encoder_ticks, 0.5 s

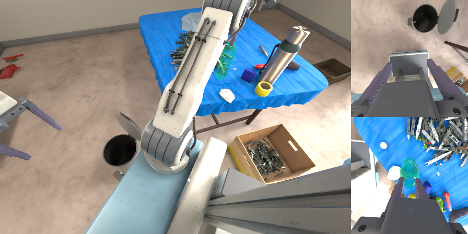R joints 92 47 43 0 90 -92, 258 -741 994, 0 0 -100, 0 -100 0, 24. L joints -37 8 106 0 66 37, 569 -34 998, 0 0 -100, 0 -100 0, 80. Torso joints 605. Camera 193 -62 1333, 26 -49 -84, -89 -46 0
3097,2586,2534,2048,3073,998,24,1624,2139,3250,2048,2803,2472,80,605

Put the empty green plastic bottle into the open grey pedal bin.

3041,2431,2815,2048,2948,1055,0,1720,2077,3327,2048,2787,2377,80,605
